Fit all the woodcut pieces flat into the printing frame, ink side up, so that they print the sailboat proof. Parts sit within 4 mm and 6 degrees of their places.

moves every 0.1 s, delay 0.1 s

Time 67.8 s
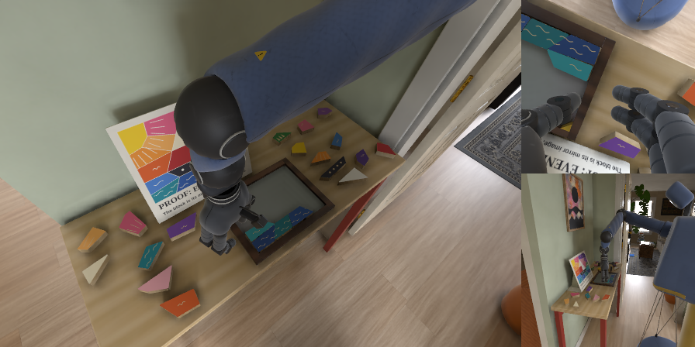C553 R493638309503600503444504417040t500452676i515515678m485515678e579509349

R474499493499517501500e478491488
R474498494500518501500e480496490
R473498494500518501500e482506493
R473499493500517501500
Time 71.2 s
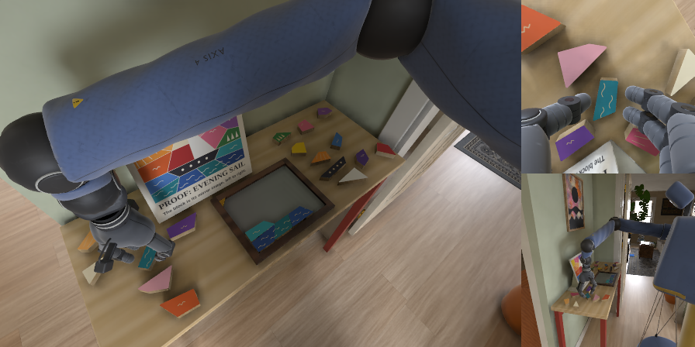C553 R447648299500600500401500510043t500466676i515532678m485532678e543527333

R500509499e499505500
R500506499
R501502499
hold
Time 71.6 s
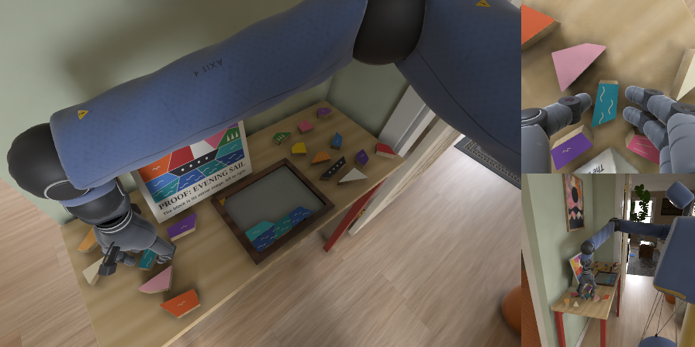C553 R447651299500600500401500510043t500466676i515532678m485532678e543529333

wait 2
Rt500505500i500495500m500496500
hold
Rt500505500i500495500m500496500
Rt500505500i500495500m500496500
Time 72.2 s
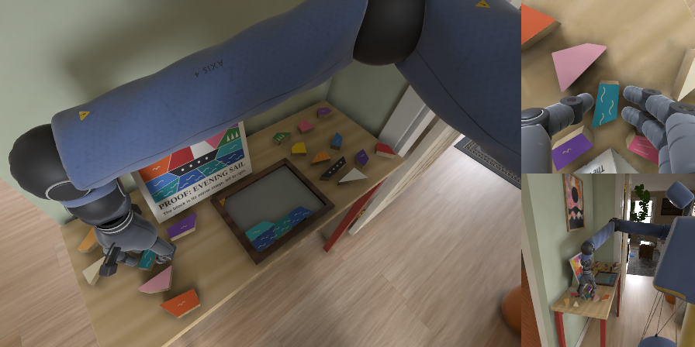C553 R447652299500600500401500510036t500470676i515529678m485529678e543529333

Rt500505500i500495500m500496500
Rt500505500i500495500m500496500
Rt500505500i500495500m500496500
Rt500501500i500499500m500501500
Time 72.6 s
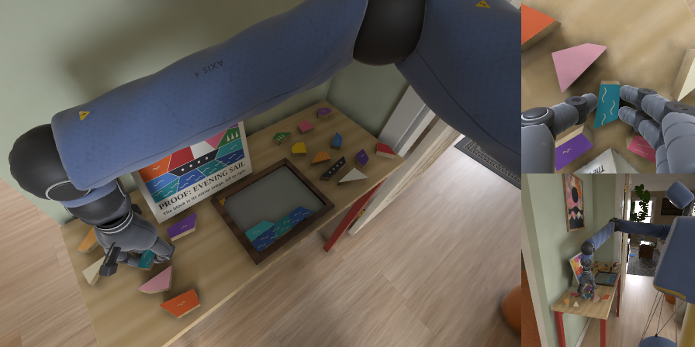C553 R447651299500600500401500510027t500475677i515524678m485525678e543529333

Rt500503499i500497499m500499500
Rt500506498i500495498m500496499
Rt500508497i500493497m500494498
hold
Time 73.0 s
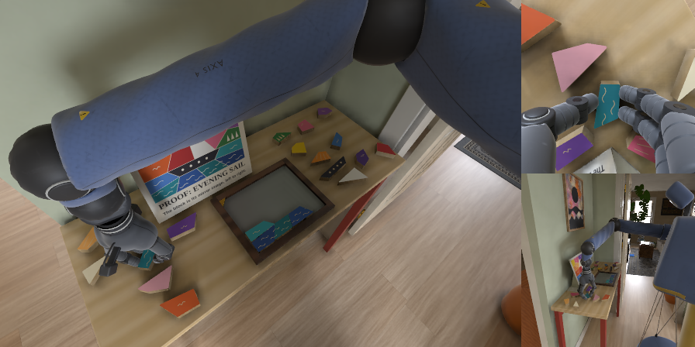C553 R447651299500600500401500510025t500476677i515523678m485525678e543529333

Rt500508497i500493498m500494498
hold
hold
R500490500
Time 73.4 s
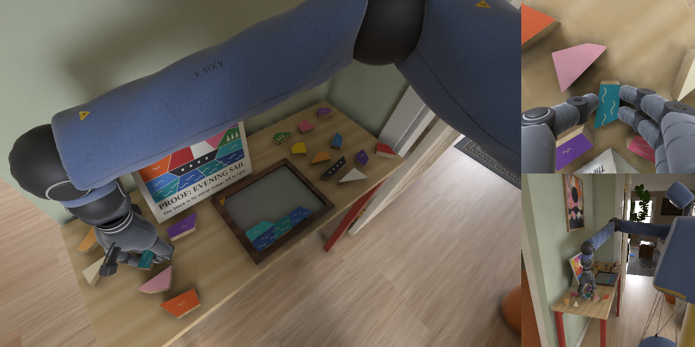C553 R447652299500600500401500510025t500477676i515523678m485524678e543529333

R501481501500499500500
R509475503500495500500
R517474506500490500500
R523480508500486500500
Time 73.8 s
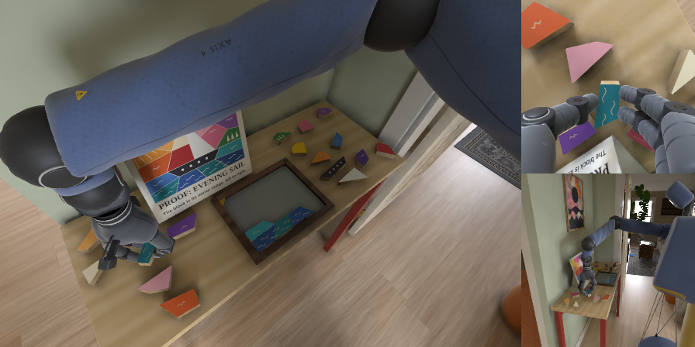C553 R449644300500600500400500505025t500477676i515523678m485524678e545525334

R527488509500483500500e523483511
R527493510500482500500e524485511
R527496510500482500500e523489512
R526497510500482499500e522491511
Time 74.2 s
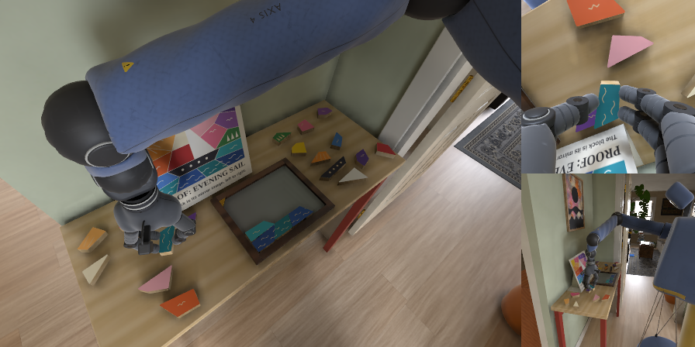C553 R461639305499600501402500479025t500477676i515523678m485524678e555517339

R525498510500483499500e522492510
R528500511500483499500e524493510
R529499512500483500500e526491510
R528499511499483500500e526492510
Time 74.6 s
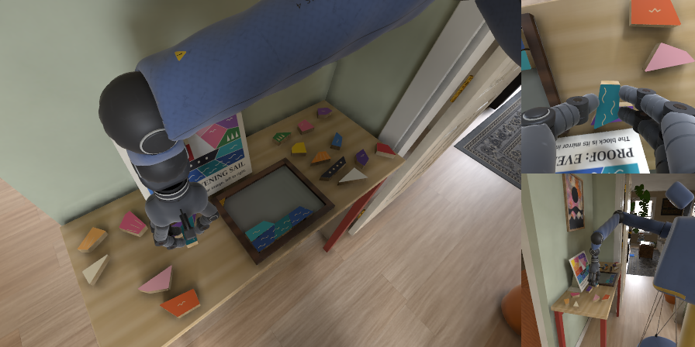C553 R473639310500600501411500454024t500477676i515523678m485524678e565512344

R529499510500482499500
R528500509500482500500
R527499509500482500500
R528499511500483499500
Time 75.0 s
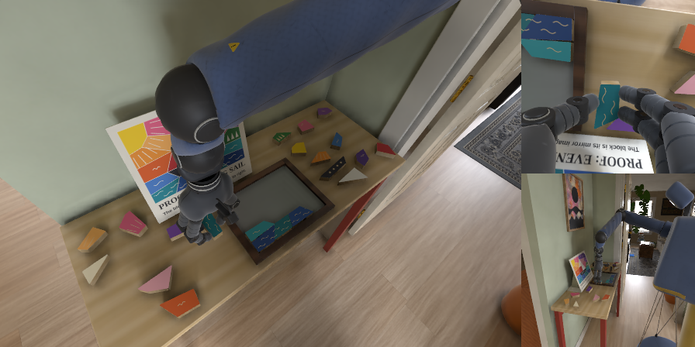C553 R485639315499600500427500431024t500477676i515523678m485524678e577508348

R527499510500483499500e524491505
R527498510500482500500e525490505
R527497510500483500500e525491505
R527498510500483500500e525492504
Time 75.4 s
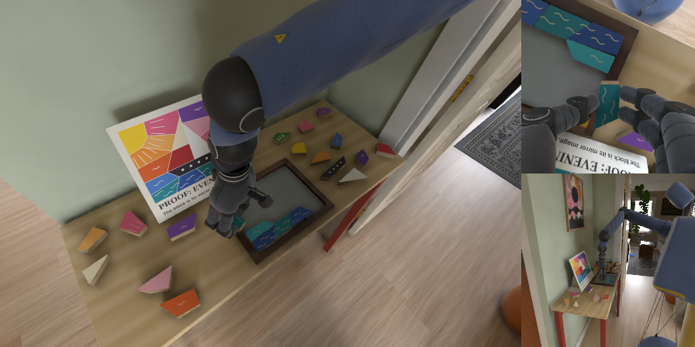C553 R498639320499600500449500414024t500477676i515523678m485524678e588504351

R527499510500482499500
R526499510500482499500
R525499510500483500500
R527500510500483500500
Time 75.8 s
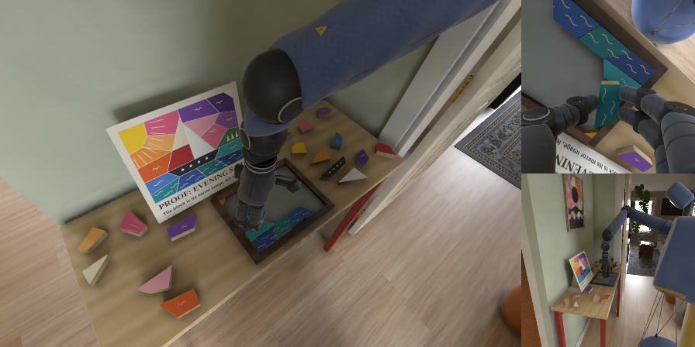C553 R509639325499600500474500404024t500477676i515523678m485524678e600500353

R528500510500483499500e526494502
R527500509500482499500e525493501
R527499510500482500500e527494501
R526498510500483500500e527494501
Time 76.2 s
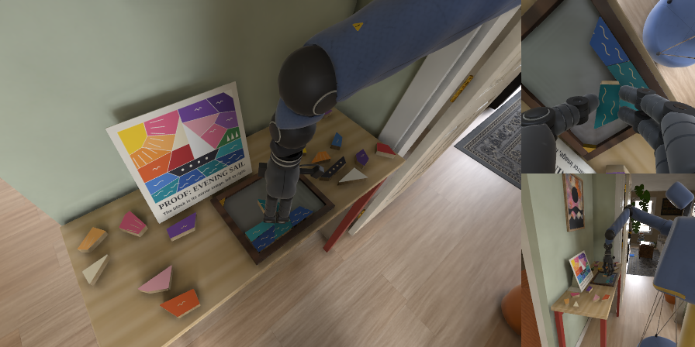C553 R522639330499600500501500400024t500477676i515523678m485524678e611497353

R526499509500483500500e525496500
R526500509500483500500e526497500
R527500509500483499500e526496499
R526500510500483499500e526497499
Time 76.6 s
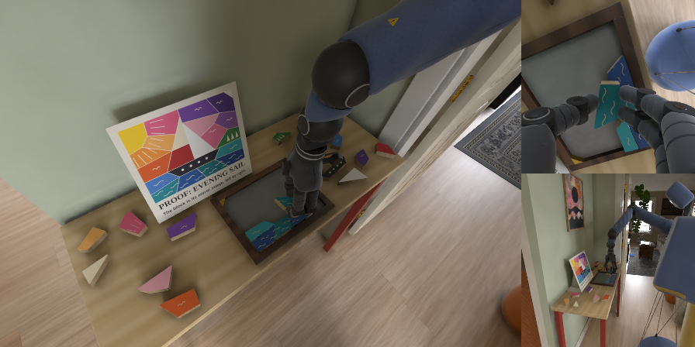C553 R534639335499600499527500404024t500477676i515523678m485524678e623495354

R527502510500482500500e527499499
R526502510500483500500e526499499
R524503510500485500500e523500499
R516506507500489500500
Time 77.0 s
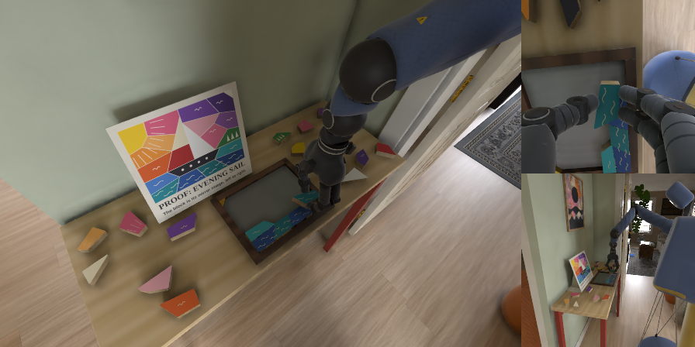C553 R546641340499600499551500414024t500477676i515523678m485524678e634493353

R509509503501494499500
R503507500501497499500
hold
hold
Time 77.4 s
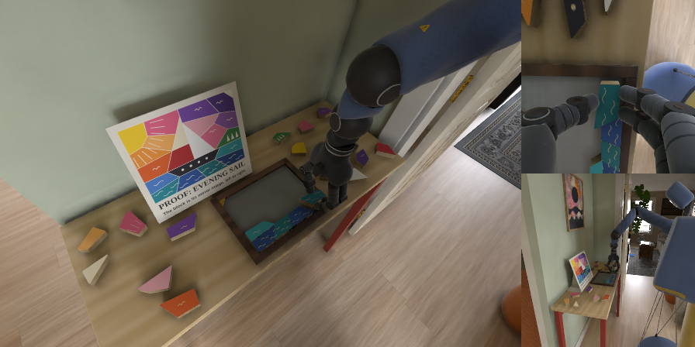C553 R549644342499600499559500419024t500477676i515523678m485524678e638494353

hold
hold
hold
R498499499
hold
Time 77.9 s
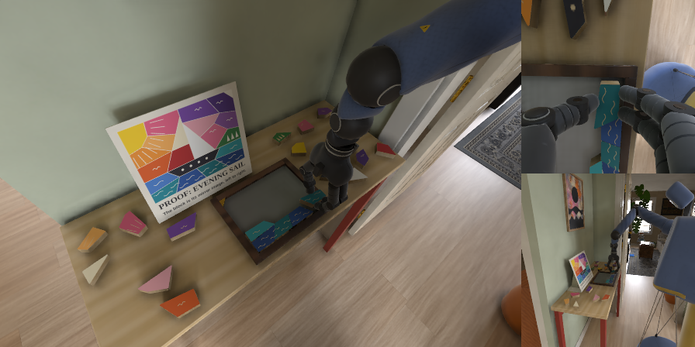C553 R550644342499600499559500419024t500477676i515523678m485524678e638494353

hold
hold
R499500498
R499501498499500500500
R499502498
